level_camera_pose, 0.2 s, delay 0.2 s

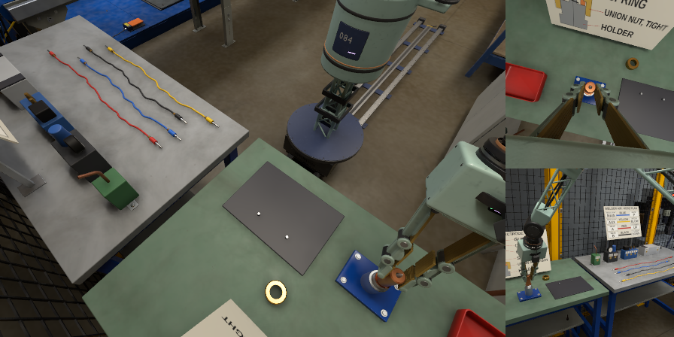R 267 467 69, -23 92 -33, -82 0 57, 26. Camera 588, 0 85 53, 100 0 0
R567617267477592467418500557026

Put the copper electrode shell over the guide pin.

R567617267477592467418500557037
